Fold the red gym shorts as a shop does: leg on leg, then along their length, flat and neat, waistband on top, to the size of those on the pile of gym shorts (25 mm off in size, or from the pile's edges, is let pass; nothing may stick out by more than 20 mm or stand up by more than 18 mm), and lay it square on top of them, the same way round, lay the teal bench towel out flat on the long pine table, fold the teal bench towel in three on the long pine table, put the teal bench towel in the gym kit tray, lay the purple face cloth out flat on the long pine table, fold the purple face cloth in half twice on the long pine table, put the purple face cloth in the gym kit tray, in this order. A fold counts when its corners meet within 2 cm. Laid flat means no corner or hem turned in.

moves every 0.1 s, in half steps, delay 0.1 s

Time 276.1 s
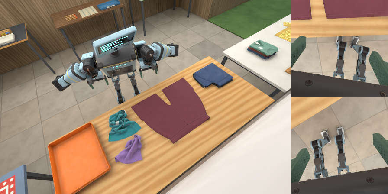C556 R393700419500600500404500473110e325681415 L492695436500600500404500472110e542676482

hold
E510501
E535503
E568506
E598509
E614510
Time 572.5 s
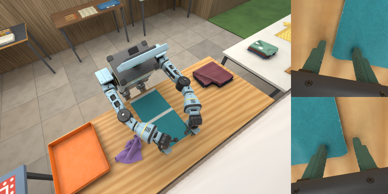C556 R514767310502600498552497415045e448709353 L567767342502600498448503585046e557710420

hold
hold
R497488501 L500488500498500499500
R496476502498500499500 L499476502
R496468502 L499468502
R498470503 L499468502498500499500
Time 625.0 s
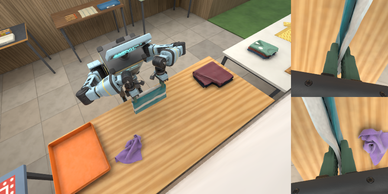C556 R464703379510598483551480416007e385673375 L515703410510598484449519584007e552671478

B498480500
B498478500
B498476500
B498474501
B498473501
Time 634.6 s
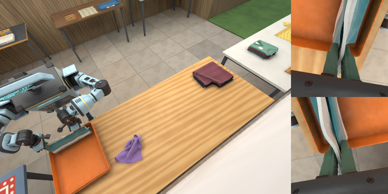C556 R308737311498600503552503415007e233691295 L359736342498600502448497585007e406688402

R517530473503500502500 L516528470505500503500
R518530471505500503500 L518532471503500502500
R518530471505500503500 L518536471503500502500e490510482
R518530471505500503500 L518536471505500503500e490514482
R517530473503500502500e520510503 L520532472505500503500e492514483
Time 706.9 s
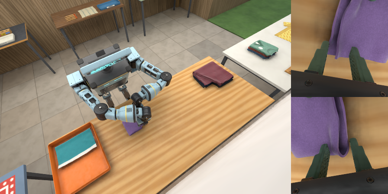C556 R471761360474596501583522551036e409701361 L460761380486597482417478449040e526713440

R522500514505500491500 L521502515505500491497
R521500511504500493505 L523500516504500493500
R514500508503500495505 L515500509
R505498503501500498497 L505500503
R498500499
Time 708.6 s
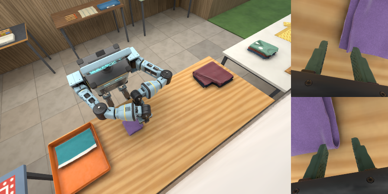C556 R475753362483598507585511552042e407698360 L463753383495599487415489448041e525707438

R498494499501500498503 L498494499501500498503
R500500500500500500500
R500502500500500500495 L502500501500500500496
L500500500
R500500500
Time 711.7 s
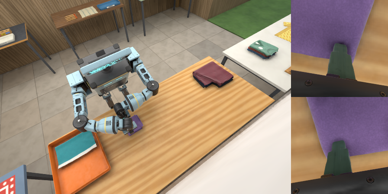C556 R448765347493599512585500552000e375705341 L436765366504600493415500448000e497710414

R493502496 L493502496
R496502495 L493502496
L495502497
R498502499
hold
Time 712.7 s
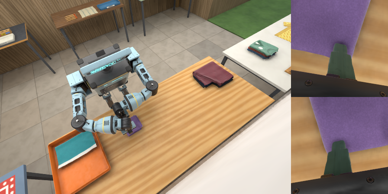C556 R446758346493599512585500552000e373702341 L435759365502600492415498448007e497708413

R487474490 L526472507491500518500
R482478484 L543478515490500524507
R477482481e480484495 L553482521488500528500e586516567
R477486481 L559488522487500529507e584520577
R478488482 L561496519487502529500
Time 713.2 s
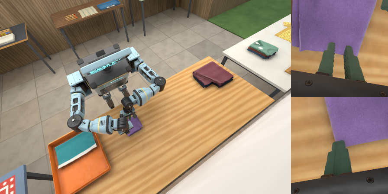C556 R441753342493599512585500552000e368699339 L446753369480596482418474450024e516711428

R483492485 L560502513487502529507
R484494488 L556502511488502528500
R486496489 L555502510488502528505
R486496492 L547504508489502526500
R489496491 L541508506491502523500
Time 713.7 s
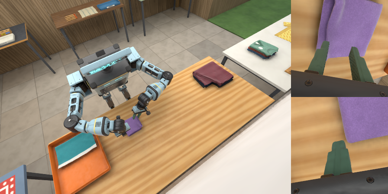C556 R437751339493599512585500552000e364698339 L461754372456585472427448456036e529720449

R491496492 L532520501492500516500
R493496493 L523530500493500512500
R495498497 L512520500
hold
hold
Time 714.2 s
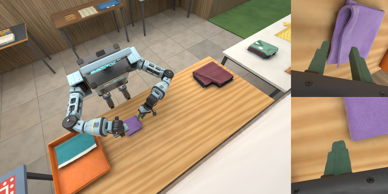C556 R436750337493599512585500552000e363698338 L467758372448579468432439459036e531725457

L500502500
L498502499
L497506498
L493510496
L491516495
L490518494
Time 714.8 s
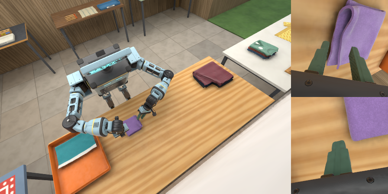C556 R436750337493599512585500552000e363698338 L466760372448579468432439459036e531726456

L490518494
L490516494500500500503
L490514494
L490512494500500500493
L488508493
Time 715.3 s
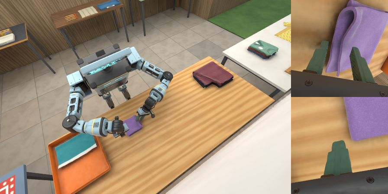C556 R436750337493599512585500552000e363698338 L463764370448579468432439459038e529729454

L487504494e497496489
hold
L497498498
hold
hold
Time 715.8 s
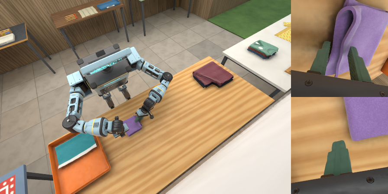C556 R436750337493599512585500552000e363698338 L461765369448579468432439459032e528728452

hold
L497502498500500500494
L493502496500500500487
L493502496
L495500497500500500491
L498502499500500500491
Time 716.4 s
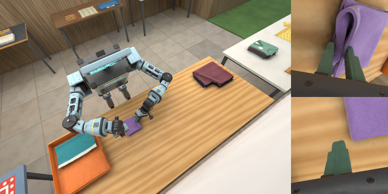C556 R436750337493599512585500552000e363698338 L460765368448579468432439459012e528728451

L502502501500500500497
L503504502
hold
L502502501
L502502501
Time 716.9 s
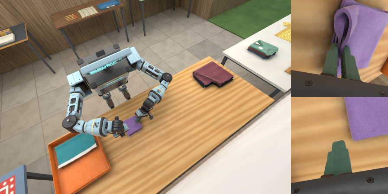C556 R436750337493599512585500552000e363698338 L460766368448579468432439459008e528729452

L502502501
L503502502
hold
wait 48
L498494499
L496488500
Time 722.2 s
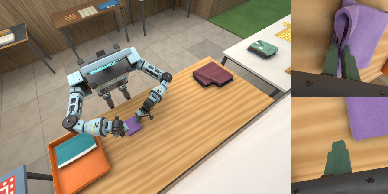C556 R436750337493599512585500552000e363698338 L460765368448579468432439459008e528729452

L495482497
L494480494
L493478493
L491478495
L490478494
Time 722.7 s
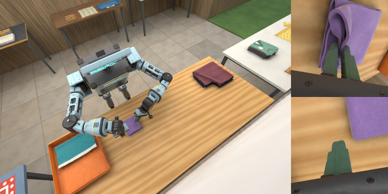C556 R436750337493599512585500552000e363698338 L458760367448579468432439459008e528726450

L486478492
L485480491
L485484491
L484488492
L485490493
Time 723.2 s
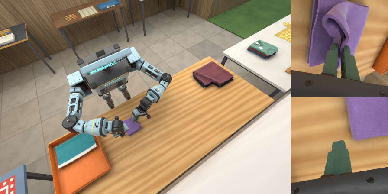C556 R436750337493599512585500552000e363698338 L454755365448579468432439459008e526725445

hold
hold
hold
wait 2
R503502507500500496500 L501506503
R506504513501500491500 L504512505
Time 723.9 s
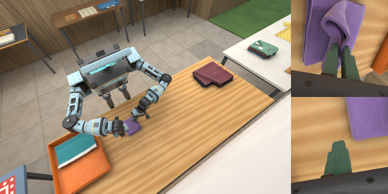C556 R436750337493599512585499552000e362698338 L453755365448579468432439459008e525725445

R506508518502500489500 L506514506
R508510521503500488500 L505514503
R508510526502500485500 L506516501
R509510527502502485500 L506518501
R510510530502502485500 L508518502
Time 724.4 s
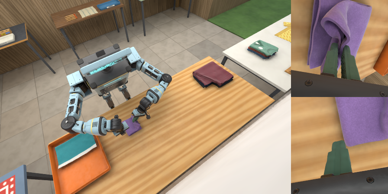C556 R438753343505599514585489552000e358702338 L455759366448579468432439459008e526727447

R510510530504500486500 L508518502
R509510527504500486500e479510499 L506516501
R508512526504502486500e479508499 L504514500
R507512523502502489500 L504514500
R506512520501500491500 L503518502
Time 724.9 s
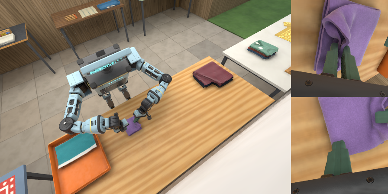C556 R440756350518597517583476550000e353705337 L456763366448579468432439459008e526729448

R507510516500500493500 L503518502
R506510513500500496500 L503516502e502500504
R503508507
hold
R500500500
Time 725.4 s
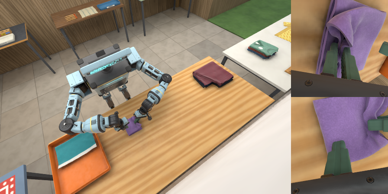C556 R441758354522596517582473551000e353707338 L457766366448579468432439459008e526729449

hold
R502500501
R502504501
R503508502
R505512503
R507514504
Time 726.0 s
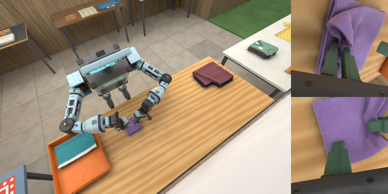C556 R442759355522596517582473550000e353707338 L457766366447579468433438459008e526729449

R504514505
R503514502
R502514501
R502516501
R500514500
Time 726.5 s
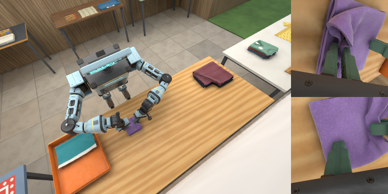C556 R443763355522596517582473550000e354709338 L457766366447579468433438459008e526729449

R500512500
R498508499
R494504499
R491502495
R490502494
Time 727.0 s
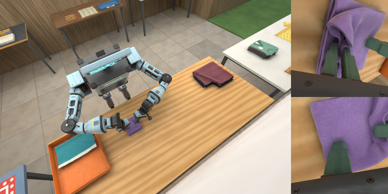C556 R442765355522596517582473550000e353710338 L457766366447579468433438459008e526729449

R488502493
R488500493
R493500493
hold
hold
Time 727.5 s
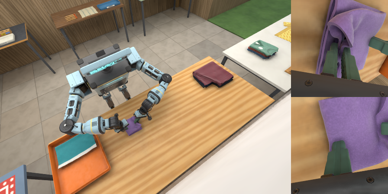C556 R439765353522596517582473550000e350710338 L457766366447579468433438459008e526729449

hold
R500492500 L502500501
R501482498 L500492500500500500500
R499476497 L498486499499500502500
R495474497 L497482498499500502500
R490476494e489482498 L496480495498500503500
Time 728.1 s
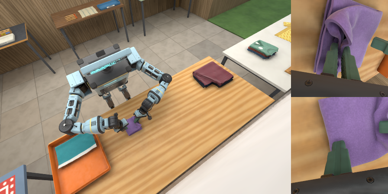C556 R439760353522596517582473550000e350708338 L456763366447578467433437460008e527728449

R488478488 L493478493
R483482482 L491480495498500503500
R479484477 L490480494498500503500
R476486474 L488480493498500503500
R476486471 L486480492498500503500
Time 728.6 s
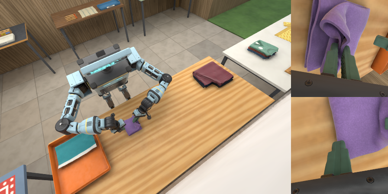C556 R434755348522596517582473551000e345706337 L454757365444576466435435461008e526727447

R477488472 L485478491498500503500
R478492475 L484476488498500503500
R480492476 L482476487498500503500
R481492474 L480480487498500503500
R482494475 L481482488
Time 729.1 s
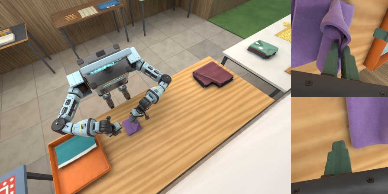C556 R428753341522596517582473551000e339705338 L449751362442574465437432462008e524726443

R482498480e485492502 L481484488499500502500
R483498482 L480486490
R486498484 L480488490
R490500486 L480490487
R492498486 L481490488
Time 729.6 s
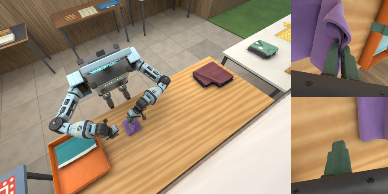C556 R424752336522596517582473551000e336704338 L444748359442573465437432462008e521725438

L490494494
L497498498
hold
hold
hold
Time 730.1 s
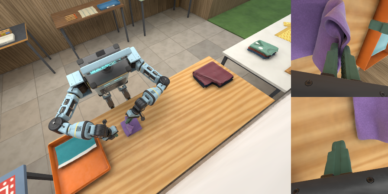C556 R424752335522596517582473550000e336704339 L443747358442573465437432462008e520724437

hold
hold
hold
L507504504499500502500
L511506509
L514508511498500503500
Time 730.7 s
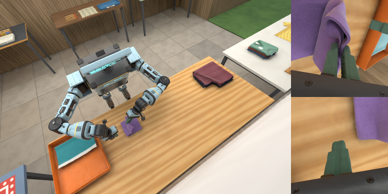C556 R424752335522596517582473550000e336704339 L444748359441573464438431462008e521725439

L517508510497500505500
L519512512e516506524
L519514512498500503500e514504523
L519516512
L519518512
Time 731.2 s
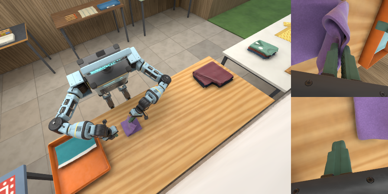C556 R424752335522596517582473550000e336704338 L449751362439570463440429464008e525727445

L520520510499500502500
L518520509
L517522510
L516524512
L514524511
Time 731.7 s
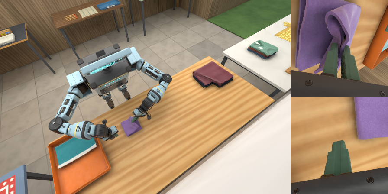C556 R424752335522596517582473550000e336704338 L454757364439569462441428464008e527730451

L512522507
L509516505
L509514505
L505510503
L502504501
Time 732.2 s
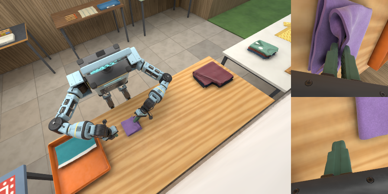C556 R424752335522596517582473550000e336704338 L456761366439569462441428464008e527732454

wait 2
L502502501500500500504
L503504502500500500511
L505504503
L507502504500500500513
L507500504
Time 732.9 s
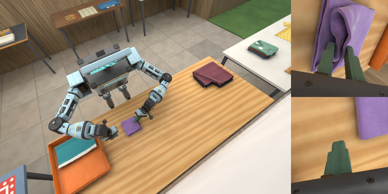C556 R424752335522596517582473550000e336704338 L457762367439569462441428464026e528732455

L505500503500500500512
L507496504
L510494506
L515492509
L519494512500500500504
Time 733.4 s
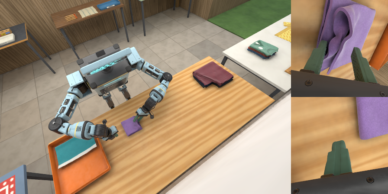C556 R424752335522596517582473550000e336704338 L459761368439569462441428464044e529732457

L522494514
L525494513
L523492512505500496500
L520490510509500489500
L515488509509500485500
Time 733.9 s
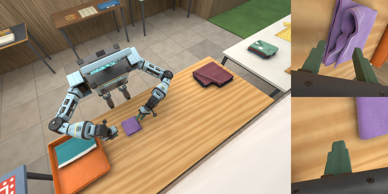C556 R424752335522596517582473550000e336704338 L465759371440572464439430462048e531729460

L512486507510500483496
L510484506510500483500
L509486505509500485500
L505492503e502480489
hold
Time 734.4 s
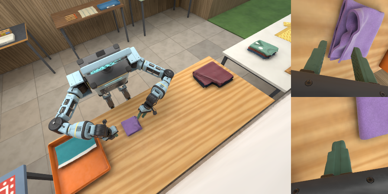C556 R424752335522596517582473550000e336704338 L468755373451582470430443457044e532722456

R500500500
hold
hold
hold
R516498505501500503500 L498498503502500492503
R531496510499500506500 L496498507506500487494
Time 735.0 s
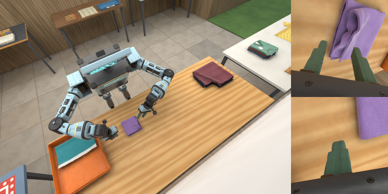C556 R425752336521596517582473550000e337704338 L468755373453583471429445457044e532722455

R543494515499500509500 L493498507508500484500
R546494517498500511500 L495500509509498482487
R552498523497498512500 L492500509511498479500
R557500526499498513500e579484502 L489500510509498477496
R558500528499500513500 L489502510510500476500
